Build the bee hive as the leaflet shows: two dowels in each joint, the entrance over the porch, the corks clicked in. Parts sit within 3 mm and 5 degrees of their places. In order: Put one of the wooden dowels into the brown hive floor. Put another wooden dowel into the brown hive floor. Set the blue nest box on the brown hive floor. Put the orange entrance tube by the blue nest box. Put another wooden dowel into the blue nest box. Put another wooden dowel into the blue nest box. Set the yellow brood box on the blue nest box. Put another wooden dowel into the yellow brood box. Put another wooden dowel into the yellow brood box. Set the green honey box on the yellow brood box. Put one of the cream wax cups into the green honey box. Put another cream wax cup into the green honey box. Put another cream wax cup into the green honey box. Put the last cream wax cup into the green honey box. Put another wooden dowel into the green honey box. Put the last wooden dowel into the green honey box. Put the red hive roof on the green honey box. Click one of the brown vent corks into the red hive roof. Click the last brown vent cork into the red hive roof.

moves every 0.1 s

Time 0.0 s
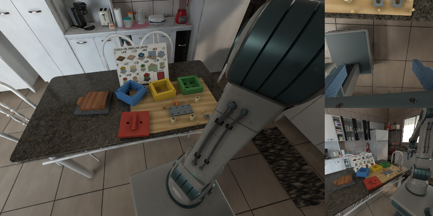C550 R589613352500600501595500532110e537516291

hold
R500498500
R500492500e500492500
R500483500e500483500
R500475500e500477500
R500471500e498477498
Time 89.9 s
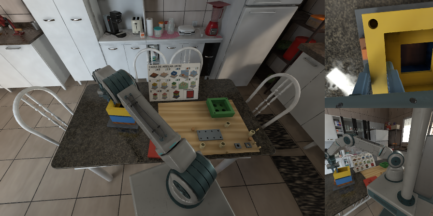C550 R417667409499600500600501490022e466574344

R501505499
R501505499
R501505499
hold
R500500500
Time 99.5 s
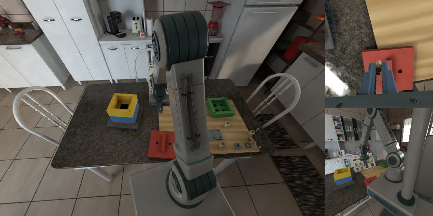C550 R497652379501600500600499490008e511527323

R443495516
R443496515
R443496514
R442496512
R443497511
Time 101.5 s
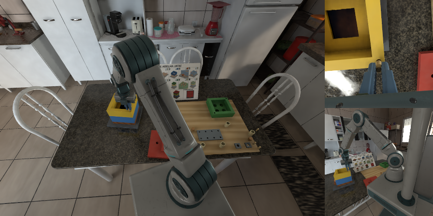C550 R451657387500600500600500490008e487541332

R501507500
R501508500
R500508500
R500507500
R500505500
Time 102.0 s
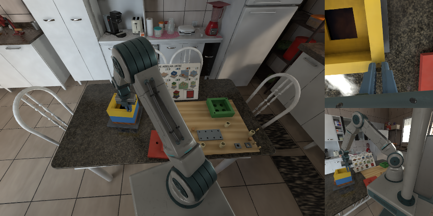C550 R451661387500600500600500490008e486543333

hold
hold
R500501500500500500536
hold
hold
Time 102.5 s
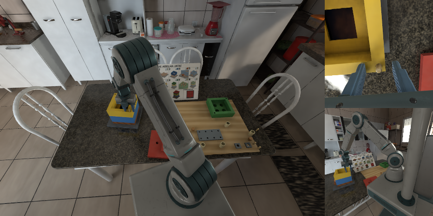C550 R451661387499600500600500490044e485543334

hold
R501495500
R501486500
R505481499
R512483497
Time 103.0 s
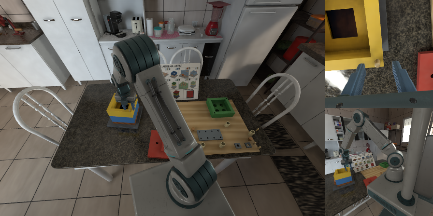C550 R452656387499600500600501490044e487540332

R524488496
R537491493500499499500
R548494491501499499500
R554498489501498500500
R557500489501498500500
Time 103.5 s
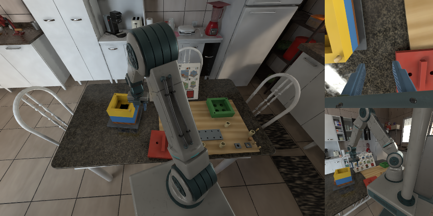C550 R473653383500600501600500492044e497532327

R557502489501498500500
R557502489501498500500
R557503489501498500500
R557504489501498499500
R557505489501497499500
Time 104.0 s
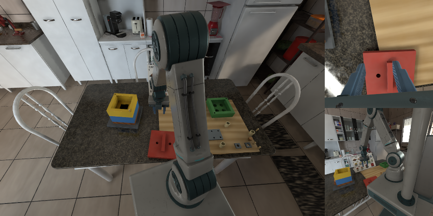C550 R502655377500600503600500496044e511527324

R557505489
R558506489501498500500
R557506489501498500500
R556507489501498500500
R556507489501498500500
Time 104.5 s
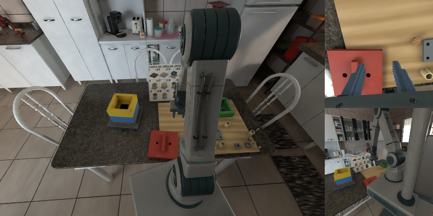C550 R531658371500600505600500500044e525525323

R557507489501498499500
R557507489501498499500
R556508489501498500500
R556509489501498500500
R557509490501498500500
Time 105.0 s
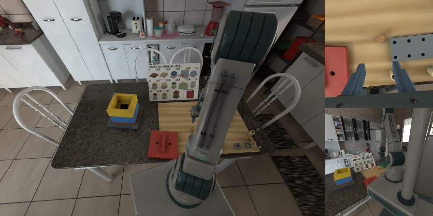C550 R559662365500600507600500504044e542526323

R556508490501498500500
R556509489501498500500
R556509489501498499500
R556510489501498499500
R556510490501498500500
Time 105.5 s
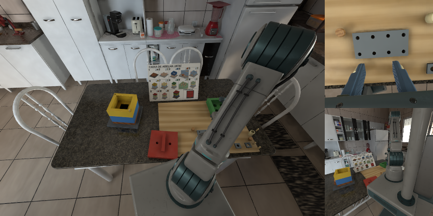C550 R588667360500600509600500508044e561531321

R557511490502498500500
R556511490502497500500
R555512489
R555512490501498500500e533519493
R556513490501498500500
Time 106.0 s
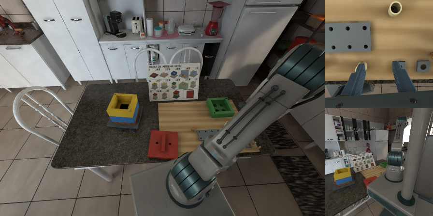C550 R616672354499599511599500512044e580540316

R556513490502498499500
R555514489502498499500
R555515489501498500500
R554517490501498500500
R550519492501498500500
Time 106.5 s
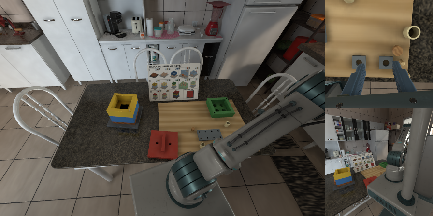C550 R644680348498599513599500515044e597553311

R542519492501498499500
R531517494
R519515497501499499500
R509510499
R503505500
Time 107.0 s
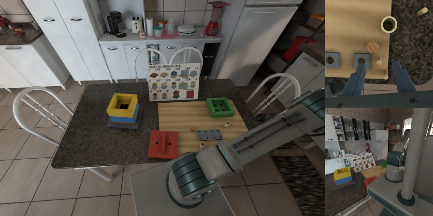C550 R655687346498599514598499517044e606564308

R500501500500500500500
hold
hold
R500506500
R500512500
R500518500
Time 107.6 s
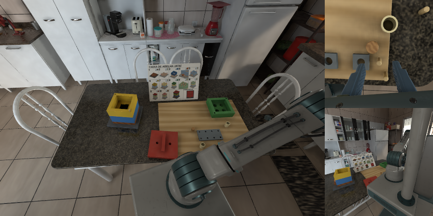C550 R656690346498599514598499517044e607566309

R500519500
R500517500
R500512500
R500506500
hold
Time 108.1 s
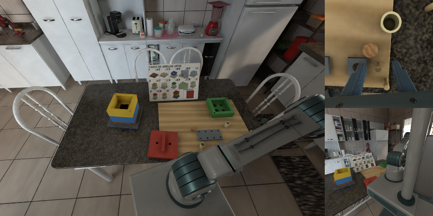C550 R656697346498599514598499517044e609571309

hold
hold
R499500500500500500460
R499500500500500500460
R500500500500500500460
hold
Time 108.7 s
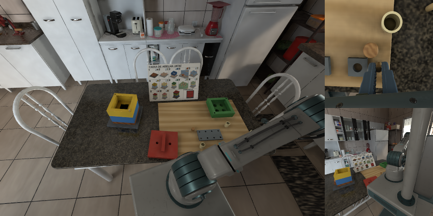C550 R656697346498599514598499517009e609571310

hold
hold
R499495500
R499487500
R494477502
R484471506
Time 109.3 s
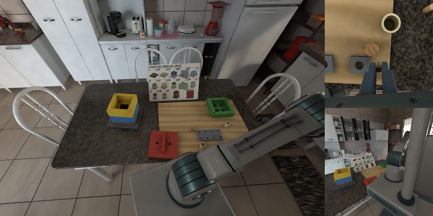C550 R655692346498599514598499517008e607568309

R471470510
R460471513
R453474515
R449477517
R447480517
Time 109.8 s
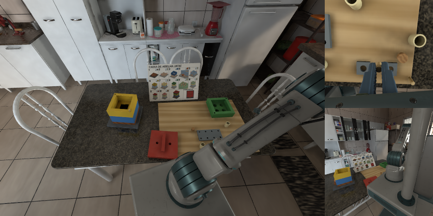C550 R635679353499599514598499517008e594551313

R447482517
R447483517
R446484518
R446485518
R445487517
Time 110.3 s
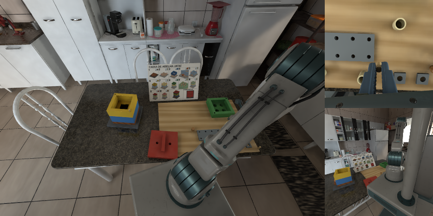C550 R608670363498599514598499517008e578539318

R445487517
R445488518500501501500
R446488518
R446489518
R446489518
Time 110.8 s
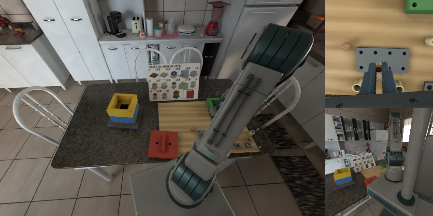C550 R581664372498599514599500516008e560532323

R445490518
R445490518
R445490518500500500500
R445491518
R445491518
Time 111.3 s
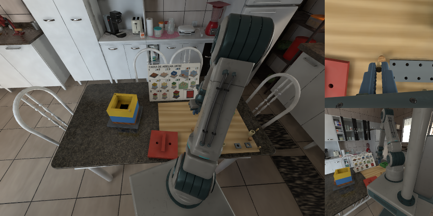C550 R553659381498599514599500516008e542528327

R445492518
R445492518
R445492518
R445492519
R445493518
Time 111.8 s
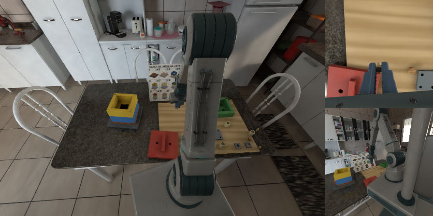C550 R525655391498599514599500516008e526528329

R445494518
R445493519
R445493519
R444494518
R444495518
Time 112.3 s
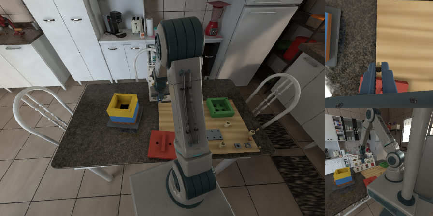C550 R497652400497599514599500516008e511531332

R445495518
R445495519
R444495519
R444496518
R444496518
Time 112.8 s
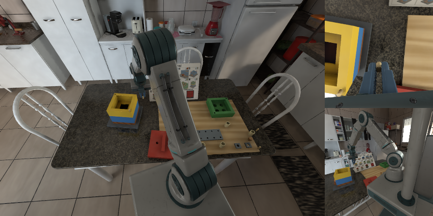C550 R469649410497599514599500516008e497539336

R445496518
R444497519
R444498519
R444499519
R445500518
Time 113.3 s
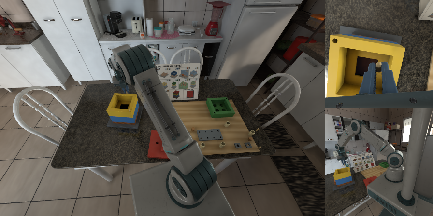C550 R441648419497599513599500516008e482553343

R448501517
R454503515
R464505512
R477507508
R488505504
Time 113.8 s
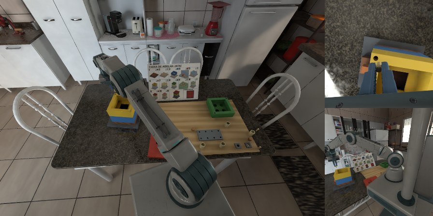C550 R420649426497599513599500516008e472572348

hold
R499500500
hold
hold
R500506500500501500500
